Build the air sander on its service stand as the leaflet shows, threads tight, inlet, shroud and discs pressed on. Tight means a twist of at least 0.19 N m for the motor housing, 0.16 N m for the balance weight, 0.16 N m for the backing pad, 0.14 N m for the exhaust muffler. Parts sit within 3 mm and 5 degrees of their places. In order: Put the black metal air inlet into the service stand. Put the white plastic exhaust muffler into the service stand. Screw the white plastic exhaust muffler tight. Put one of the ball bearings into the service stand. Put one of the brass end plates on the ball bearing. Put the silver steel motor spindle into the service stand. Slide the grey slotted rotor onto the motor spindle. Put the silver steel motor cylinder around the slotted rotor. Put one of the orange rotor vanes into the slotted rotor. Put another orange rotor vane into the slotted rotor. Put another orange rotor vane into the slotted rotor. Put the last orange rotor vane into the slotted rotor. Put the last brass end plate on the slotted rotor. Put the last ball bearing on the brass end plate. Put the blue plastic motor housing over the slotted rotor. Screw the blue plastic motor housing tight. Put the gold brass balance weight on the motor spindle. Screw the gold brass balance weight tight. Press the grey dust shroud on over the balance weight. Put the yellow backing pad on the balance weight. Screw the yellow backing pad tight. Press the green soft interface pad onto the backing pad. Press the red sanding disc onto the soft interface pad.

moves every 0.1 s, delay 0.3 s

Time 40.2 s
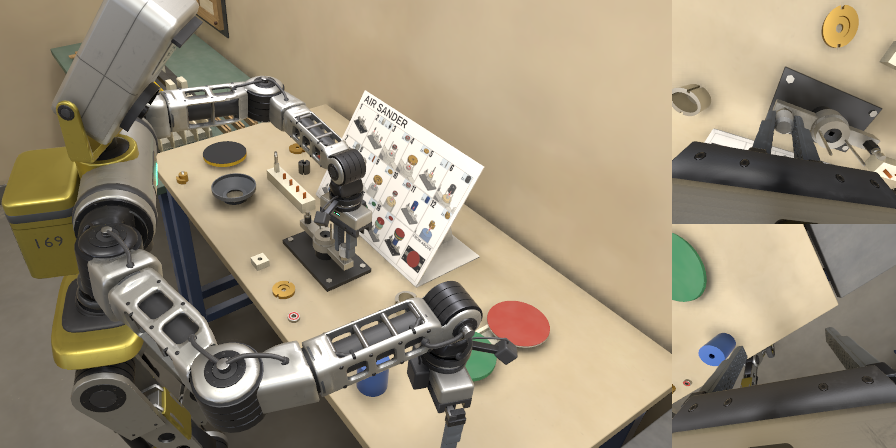C537 R539691387500600500522500403110e471645365 L507710502500600500450500587023e462647558

L500500500499556500500
L500500500499552500500e500500500
L500500500499533500500
L500500500499512500500
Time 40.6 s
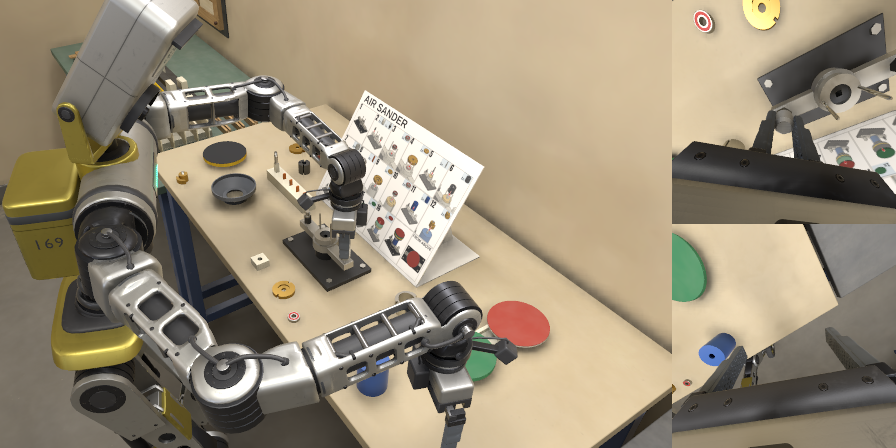C537 R539691387500600500522500403110e471646365 L507710502500600500520500598023e463647558

hold
hold
L500500500499500500513
hold
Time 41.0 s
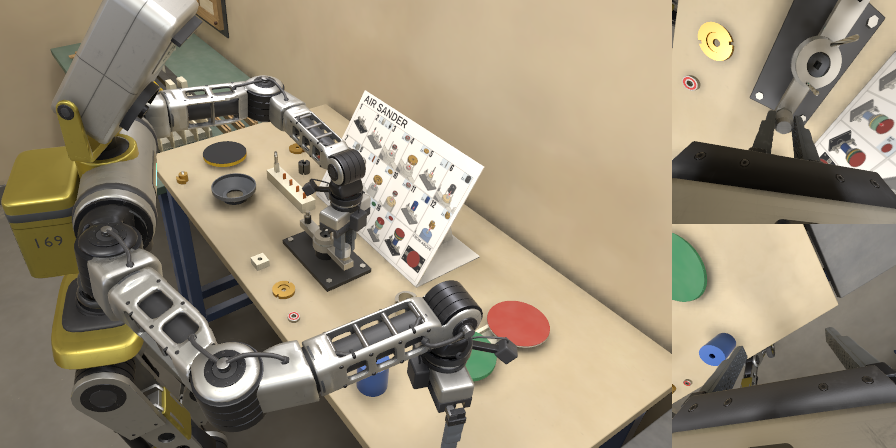C537 R539691387500600500522500403110e471645365 L507710502500600500565500576023e463647558

hold
hold
L500500500500496500500
L500500500500477500500
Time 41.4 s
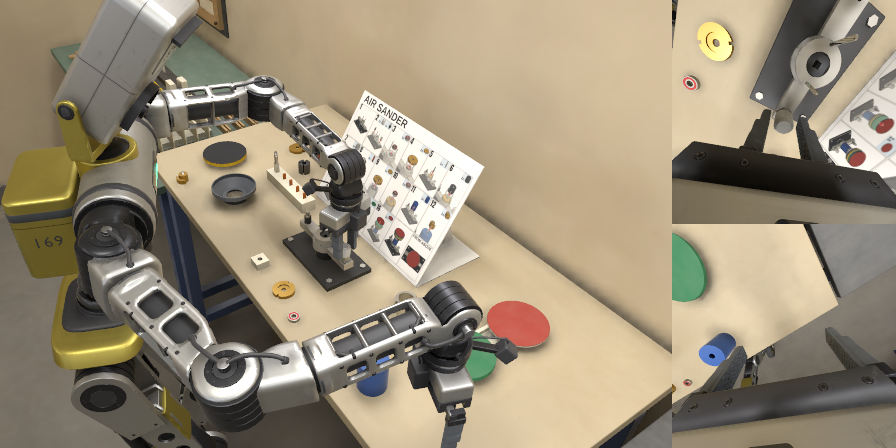C537 R539691387500600500522500403110e471645365 L507710502500600500565500576036e462647558

L500500500500457500500e501498499
L500500500500447501500
L500500500500445501500
L500500500500445500500
